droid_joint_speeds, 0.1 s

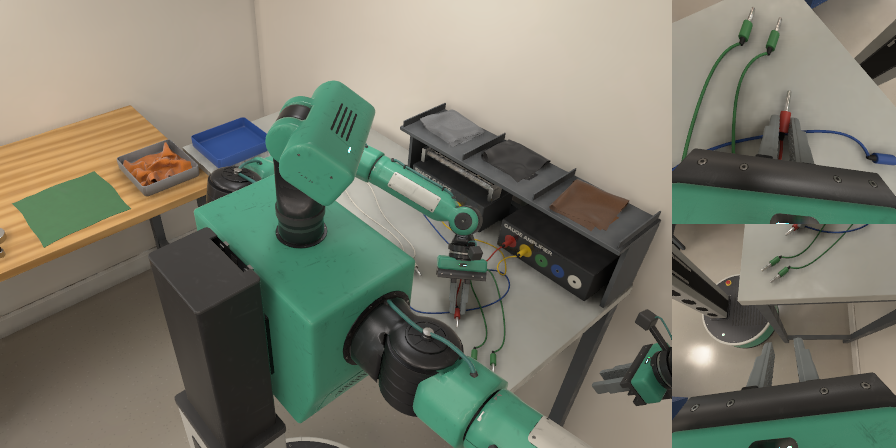R joints 84 86 -91 110 123 -76 -81, 444 -392 984, -10 59 -80, 99 15 -1, 26. L joints 77 23 -98 95 112 -64 -75, 468 -36 860, -43 -40 -81, -69 72 1, 13. Torso joints 643. Base. Camera -343 -571 1891, 49 59 -64, 77 -64 0

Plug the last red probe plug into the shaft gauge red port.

[0.00, 0.00, 0.00, 0.00, 0.00, 0.00, 0.00, 0.77, 0.10, 0.14, 0.08, 0.13, 0.02, 0.04, 0.27, 0.94, 0.000, 0.000, 0.000, 0.00]
